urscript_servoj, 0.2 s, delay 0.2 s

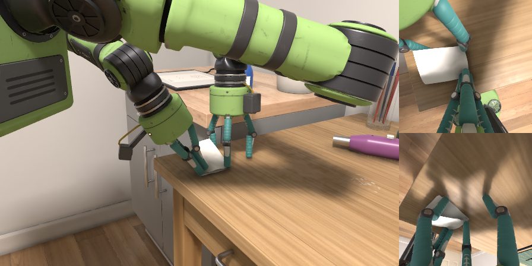R joints 39 70 -47 121 75 -99 -167, 359 -324 13, -9 -5 -99, 53 -85 0, 75. L joints 84 -21 -107 97 -129 61 -81, 283 -278 15, 25 -47 -84, -58 -77 26, 2. Torso joints 619. Camera -271 -408 286, 92 22 -33, 24 -97 1
servoj([0.6816, 1.2210, -0.8193, 2.1188, 1.3122, -1.7211, -2.9176]) # right
rq_move(67) # right
servoj([1.4602, -0.3744, -1.8679, 1.6903, -2.2473, 1.0716, -1.4171]) # left
rq_move(250) # left
set_torso([0.619])

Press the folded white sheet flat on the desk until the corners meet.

servoj([0.8106, 1.1229, -0.9243, 2.0346, 1.3237, -1.8772, -2.9051]) # right
rq_move(68) # right
servoj([1.4545, -0.3768, -1.8737, 1.6812, -2.2446, 1.0660, -1.4212]) # left
rq_move(255) # left
